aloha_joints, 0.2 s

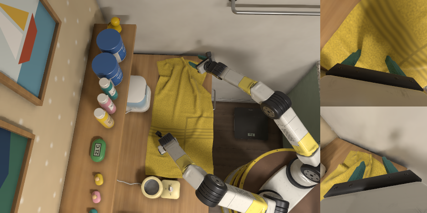R joints -7 55 -9 62 -20 14 21, 956 -149 1001, 77 -4 -64, -5 -100 0, 61. L joints 32 44 25 86 -32 53 -6, 664 324 894, 5 -1 -100, -21 -98 0, 87. Camera 387 450 2526, 30 -15 -94, -64 -76 -8
[0.556, 0.767, 0.444, 1.498, -0.561, 0.917, -0.109, 0.79, -0.121, 0.964, -0.161, 1.079, -0.345, 0.243, 0.367, 0.55]

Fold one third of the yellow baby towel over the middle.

[0.558, 0.768, 0.443, 1.500, -0.562, 0.914, -0.109, 0.79, -0.112, 0.893, -0.139, 1.141, -0.339, 0.314, 0.347, 0.55]
